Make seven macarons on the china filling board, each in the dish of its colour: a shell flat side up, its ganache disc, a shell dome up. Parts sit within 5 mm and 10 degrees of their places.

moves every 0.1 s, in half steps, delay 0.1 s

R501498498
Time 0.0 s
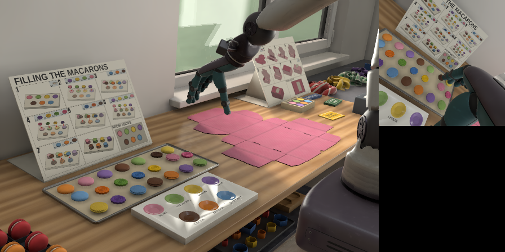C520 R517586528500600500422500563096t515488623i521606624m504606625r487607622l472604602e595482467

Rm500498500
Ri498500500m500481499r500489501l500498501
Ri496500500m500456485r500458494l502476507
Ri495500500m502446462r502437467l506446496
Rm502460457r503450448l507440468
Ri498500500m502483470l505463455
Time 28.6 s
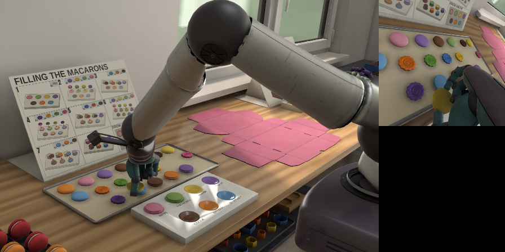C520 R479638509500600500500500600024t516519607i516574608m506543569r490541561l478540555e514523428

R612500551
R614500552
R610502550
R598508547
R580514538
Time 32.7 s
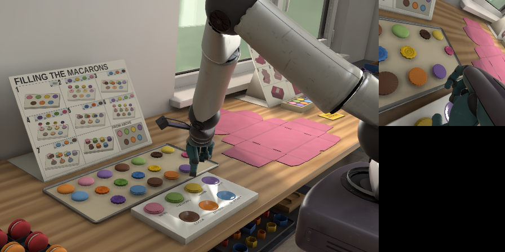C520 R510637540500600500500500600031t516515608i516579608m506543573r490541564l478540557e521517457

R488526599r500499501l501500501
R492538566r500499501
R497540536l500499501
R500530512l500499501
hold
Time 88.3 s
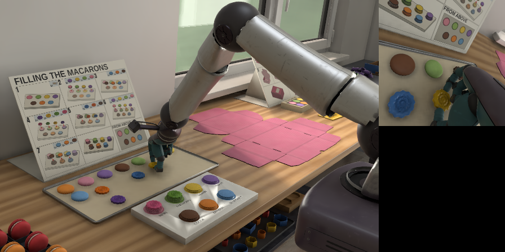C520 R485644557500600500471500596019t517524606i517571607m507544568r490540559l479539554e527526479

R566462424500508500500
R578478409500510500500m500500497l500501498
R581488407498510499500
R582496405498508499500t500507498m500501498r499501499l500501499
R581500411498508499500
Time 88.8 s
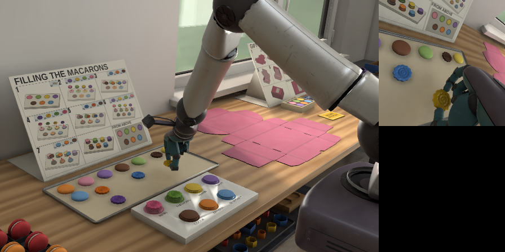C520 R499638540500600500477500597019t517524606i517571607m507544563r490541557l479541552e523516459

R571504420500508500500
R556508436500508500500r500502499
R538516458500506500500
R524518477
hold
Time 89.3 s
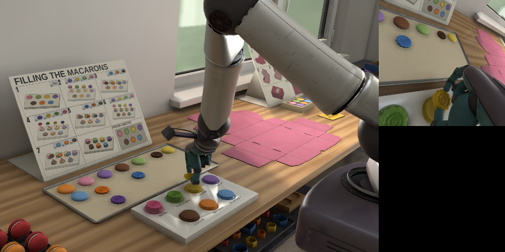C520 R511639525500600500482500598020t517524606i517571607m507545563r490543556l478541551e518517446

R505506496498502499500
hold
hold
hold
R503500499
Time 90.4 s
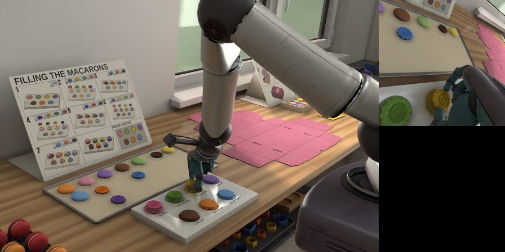C520 R512643524500600500483500599020t517524606i517571607m507545563r490543556l478541551e517520446

hold
hold
hold
Rt500506498i501494498
Rt500503499i501497499
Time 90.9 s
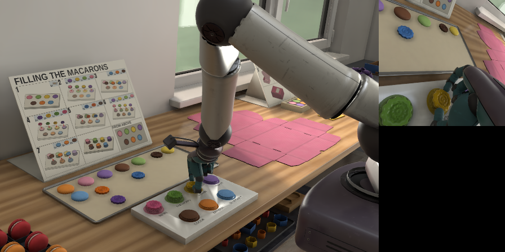C520 R512644524500600500483500599020t517524606i517571607m507545563r490543556l478541551e516521446

Rt500499500i500501500
Rt500497500i500503500
Rt498495501i499505500
Rt498494501i499506500m500499504r500498504l500500502
Rt499496500i499503500m500499506r500499504l500499503
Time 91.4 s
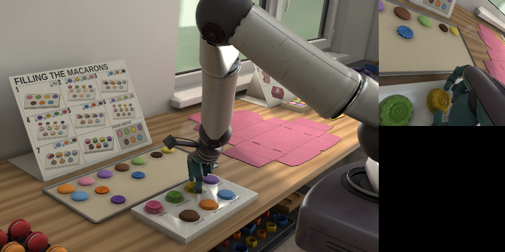C520 R512644524500600500483500599027t515518607i516576607m507545564r490542557l478541552e516521446

Rm500500506r500498507l501498506
R502498501t501499500m500500506
R502488501m500500505r500500503l500500503
R500476500m500499504r500500502l500500502
R484464495502502501500r500500502l500500502
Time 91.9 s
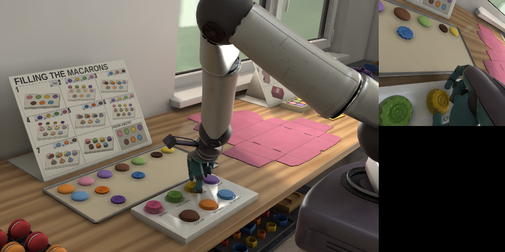C520 R512643524500600500483500599030t516516607i516577607m507544573r490541563l478540558e516520446

R464458487502504501500
R434462478500506500500r500500502
R412472471500506500500
R396484466500506500500
R391492463500506500500e491510473
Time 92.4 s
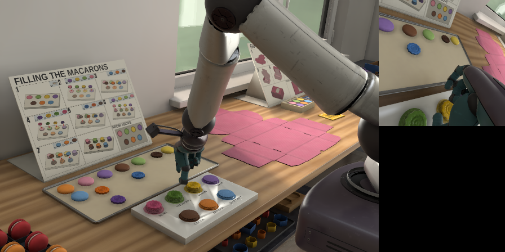C520 R500636521500600500486500599029t516516607i516577607m507543574r490541566l478539559e519514441

R388498461500506500500
R388500464500506500500
R388508464500506500500
R393514464500506500500
R410530470499506502500
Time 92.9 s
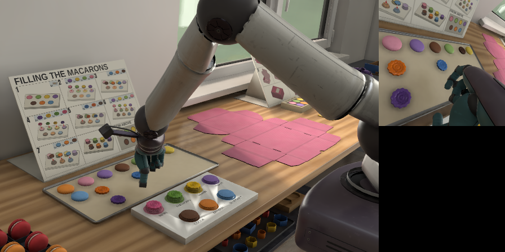C520 R476636513501600500491500600029t516516607i516577607m507543574r490541566l478539559e516518436

R434542478499506502500
R462546488
R484540495500504500500
R497524498
hold
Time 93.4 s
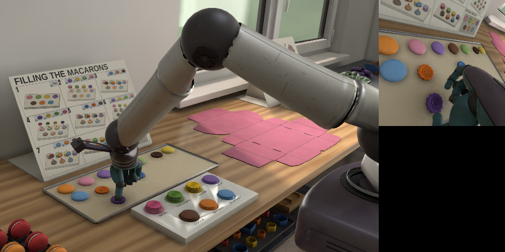C520 R464644509501600500495500600029t516516607i516577607m507543574r490541566l478539559e511529435

R503502499
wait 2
R502500501
R502502501
R502506501
R503508499
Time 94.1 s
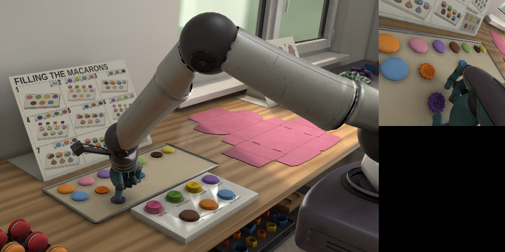C520 R464646509500600500495500600029t516516607i516577607m507543574r490541566l478539559e510531435

R503510499
R501510498
R502510501
R502510501
R502508501
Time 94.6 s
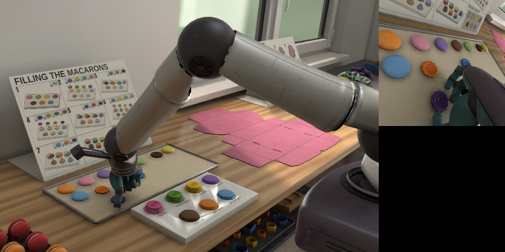C520 R464648509500600500495500600029t516516607i516577607m507543574r490541566l478539559e510533435

R503506499
R503504499
hold
hold
Rt501509499i501491500
R503502499t501512499i501488500
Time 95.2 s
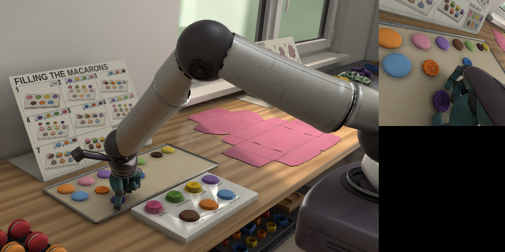C520 R464649509500600500495500600029t516516607i516577607m507543574r490541566l478539559e509534435

hold
Rt500500499i500500499r500500499
Rt500502498i501498498m500500497r500500497l501500498
Rt500505498i501495497
R503496499m500500497r500500497l501500497
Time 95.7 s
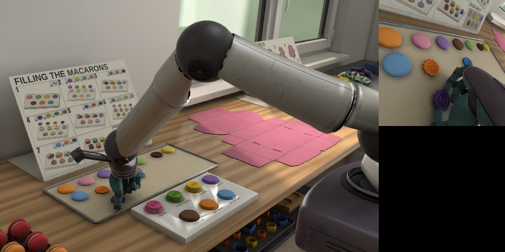C520 R464650509500600500495500600020t517522606i517571606m507543572r490541564l479539558e509534435

R503484499t501507499i501492499m500500497r500500497
R510470504m500500497r500500497l500500498
R523452512t501508498m500500497r500500497l500500498
R545446523500498500500m500500497r500500497l500500498
R572450535
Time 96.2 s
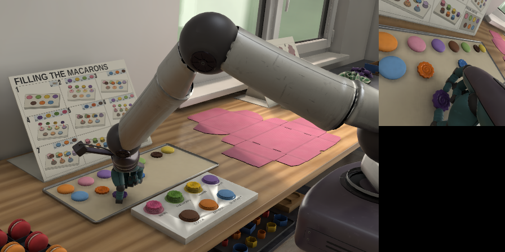C520 R466644510500600500495500600019t517523606i517570608m507543567r490540560l479539555e510531435

R595464545t500508498i501493497m500500497r500501497l500501498
R609476552
R615486557500498500500
R615490557m500501499r499501499l500501499
R618492557
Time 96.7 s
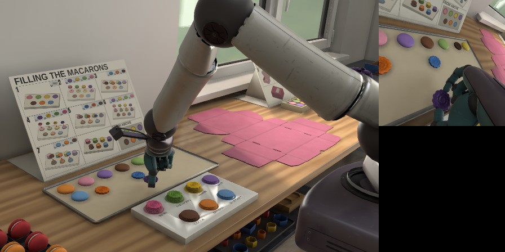C520 R489638521500600500493500600019t517523607i517570607m507543564r490541557l478541552e516519441

R617494554
R617498554m500501499r500501499l500501499
R617502554500498500500
R614504555
R600504551
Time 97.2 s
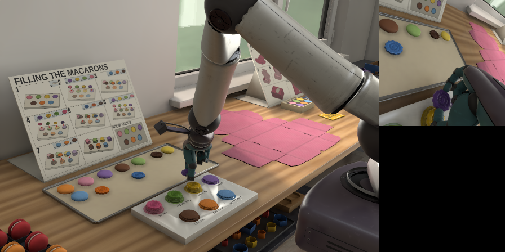C520 R513638533501600500492500600020t517523607i517570607m507545563r490543556l478542551e521516453

R581508541
R554512527e504514535
R533516516502498501500e495520520
R515510507e493516507
Re496508502
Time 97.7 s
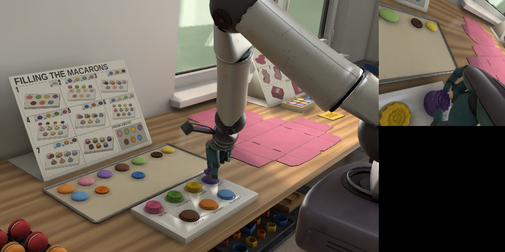C520 R524640539500600500491500600020t517523607i517570607m507545563r490543556l478542551e522517460

R503500499500500500500
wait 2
R502500501
R502504501
R500508500
R500510500
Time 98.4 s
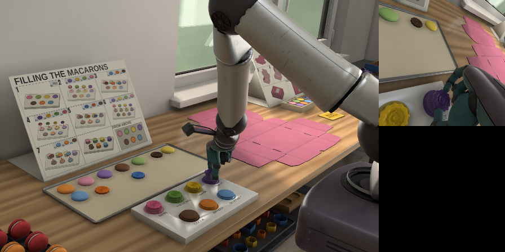C520 R525641539500600500491500600020t517523607i517570607m507545563r490543556l478542551e522518461

R500508500
R500508500
R500508500
R501508498
hold
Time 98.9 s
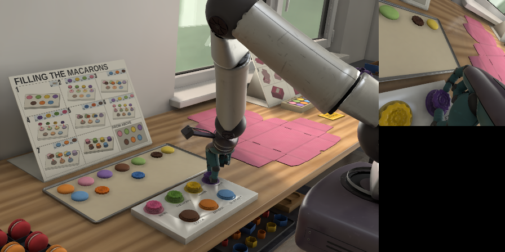C520 R524643539500600500491500600020t517523607i517570607m507545563r490543556l478542551e521520461

R503502499
hold
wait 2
Rt500505499i501496499
Rt500501500i500499500
Rt500498500i500502500
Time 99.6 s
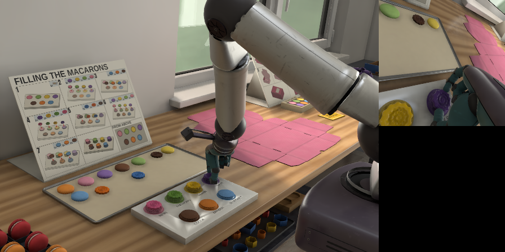C520 R524644539500600500491500600020t517523607i517570607m507545563r490543556l478542551e520521461

Rt499496501i499503500
Rt497494501i499506500m500499502r500499501l500499501
Rt499494500i499506500m500499506r500497503l500500503
Rt500497499i500503500m500498507r500498506l500499504
Ri500501500m500499507l501498506
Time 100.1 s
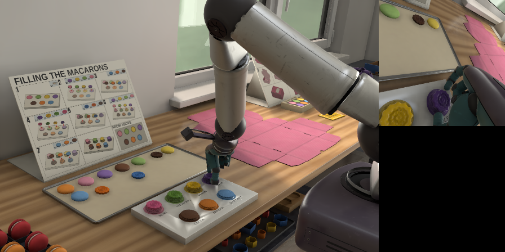C520 R524644539500600500491500600029t515517608i516577608m507544565r490541557l478542552e520521461

R502494501m500500505r500500503
R501480503m500501504r500500502l500500502
R494466510r500500502l500500502
R477458526r500500502
R457460551r500500502
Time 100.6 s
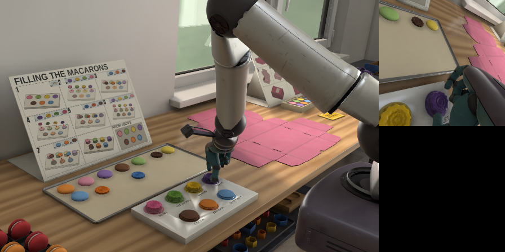C520 R524640540500600500491500600030t516516607i516578608m507544574r490540564l478540558e523517462

R435468575r500500502l501499501
R419478593
R413486599e541516589
R410492599499498502500e537532592
R410496599e530548587
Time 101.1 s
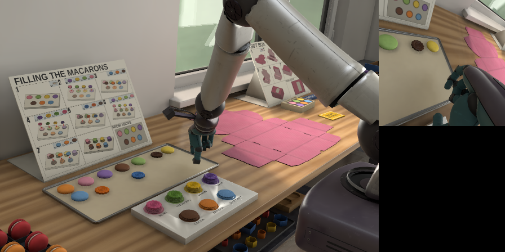C520 R510635555500600500491500600030t516516607i516578608m507544574r490540566l479539560e530516473

R408502598e520568581
R409510597e514586577
R416518589e506600570
R433534574
R451544552
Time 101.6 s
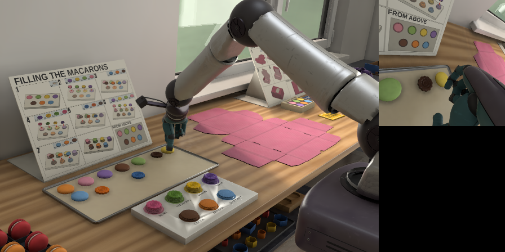C520 R490637576500600499490501600030t516516607i516578608m507544574r490540566l479539560e535530491

R473546528
R488536511
R499520502502498501500
hold
hold
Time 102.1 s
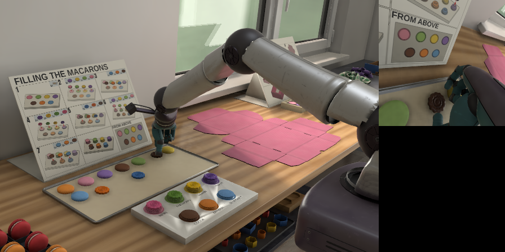C520 R484645583500600500490500599030t516516607i516578608m507544574r490540566l479539560e534544496

hold
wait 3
R501496498
hold
hold
hold
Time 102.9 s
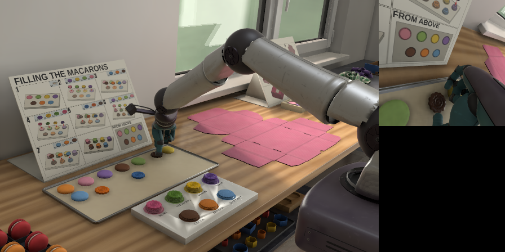C520 R484645583500600500490500599030t516516607i516578608m507544574r490540566l479539560e534544496

hold
R501502498
R500506500
R500508500
R502510501
R503510499
R503510499
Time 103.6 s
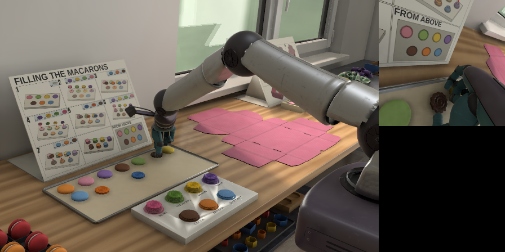C520 R484647583500600500490500599030t516516607i516578608m507544574r490540566l479539560e533546496

R501510498
R501510498
R501508498
R503506499
hold
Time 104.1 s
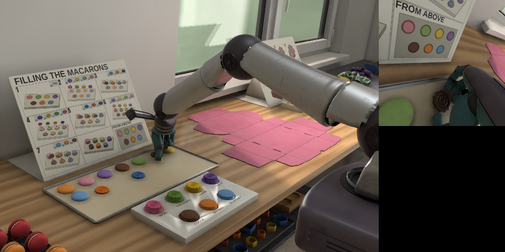C520 R483649583500600500490500599030t516516607i516578608m507544574r490540566l479539560e533547496

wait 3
Rt501509499i501491500
R503502499t501512499i501488500
hold
R501502498t500498500i500500499
Rt500501499i500498498m500500498r500501498l500500498
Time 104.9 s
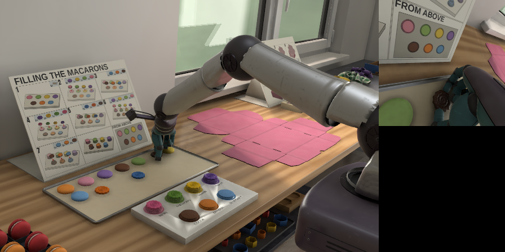C520 R484649583500600500490500599020t516523607i517570608m507544574r490540566l479539560e533548497

Rt500505498i501495497m500500497r500500497l501500497
R502496497m500500497r500500497
R502484497t501507498i501492498m500500497r500500497l501501497
R505468489m500500497r500500497
R509450470m500500497r500500497l500500498
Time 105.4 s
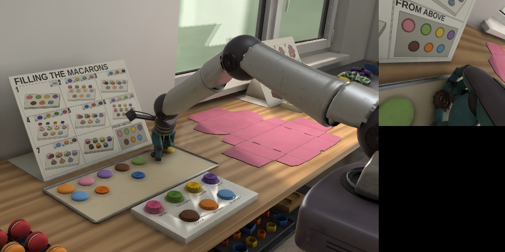C520 R484649583500600500490500599020t516523606i517570607m507544570r490540562l479539557e533547496

R516444444m500500497r500500497l500500498
R523452410
R531466390t500507498m500500497r500501497l500501498
R536478374500498500500
R538486371m500500497l500501498
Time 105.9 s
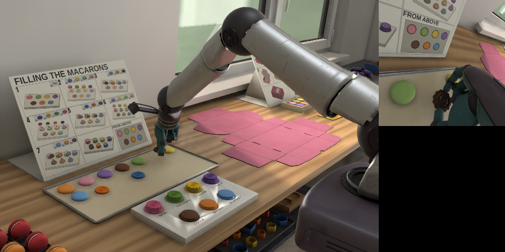C520 R487640570499600500489500599019t517523606i517570607m507544566r490540558l479540553e530530486

R539490369
R539494369m500501498r499501499l500501499
R539494369
R539496369498498499500
R539496369r500502499
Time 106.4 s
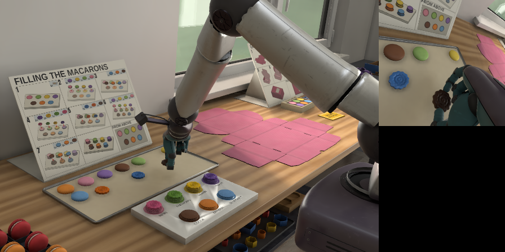C520 R495638542499600500489499599020t517523606i517570607m507545562r490542556l478541551e522519461

R539498369
R538498371
R538500371
R538502371
R536504374501498498500
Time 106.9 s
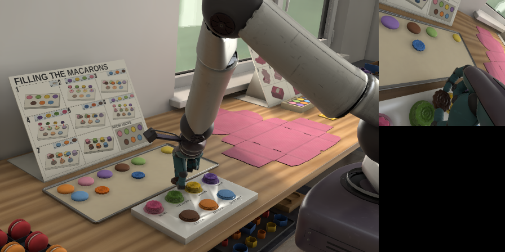C520 R503637511499600500488500599020t517523606i517570607m507545562r490543555l478542551e518516428

R534506389
R527510411
R521514440
R513516464
hold
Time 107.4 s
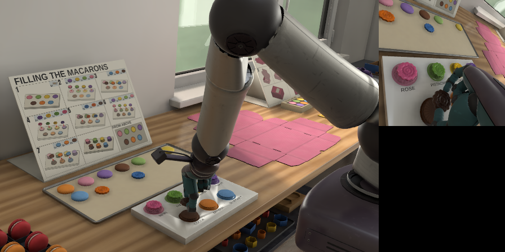C520 R509639491500600501487499599020t517523606i517570607m507545562r490543555l478542551e520519409

R504504493497498501500
hold
hold
R502498501500500500500
R502500501
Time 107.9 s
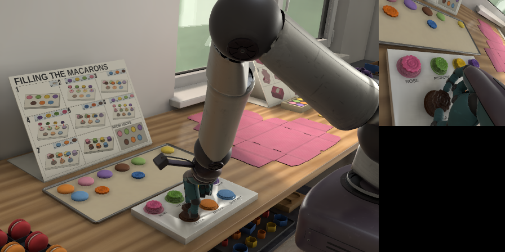C520 R509641489500600500486500599020t517523606i517570607m507545562r490543555l478542551e520519409

R502504501
R502510501
R503514499
R503514499
R503510499
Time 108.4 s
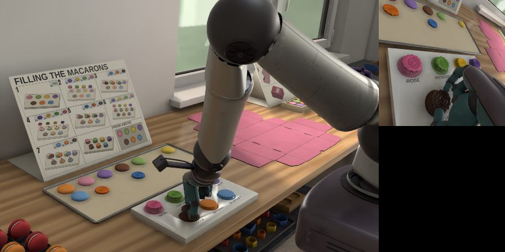C520 R509642489500600500486500599020t517523606i517570607m507545562r490543555l478542551e519521409

R502506501
hold
hold
hold
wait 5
Rt500504499i501495499
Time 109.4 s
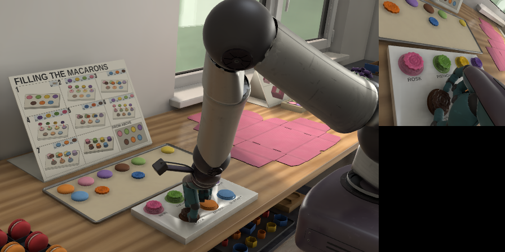C520 R509644489500600500486500599020t517523606i517570607m507545562r490543555l478542551e518522409

Rt500501500i500499500
Rt500498500i500502500
Rt499496500i499504500
Rt498494501i499506500m500499502r500499501l500499501
Rt499495501m500499506r500499502l500500503
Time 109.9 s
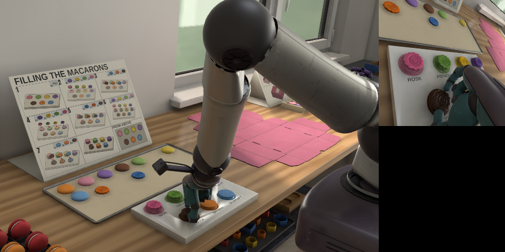C520 R509644489500600500486500599026t516519607i516575608m507545563r490543556l478541551e518522409

Rt500497500m500500507r500498506l500499503
Rm500500506r500499504l501497504
R502494501m500500506r500499506l501498505
R501482503r500499505
R493468507r500499504l500501503
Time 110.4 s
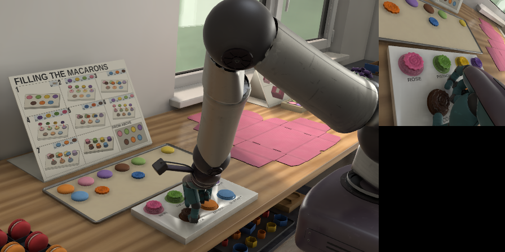C520 R509643489500600500486500599030t516516607i516577608m507544573r490541564l479539558e519521409

R474456515r500500502l500500502
R450456528500498500500m500500501r500500501
R422464541500496500500
R405476554e496478575
R395484559500496500500
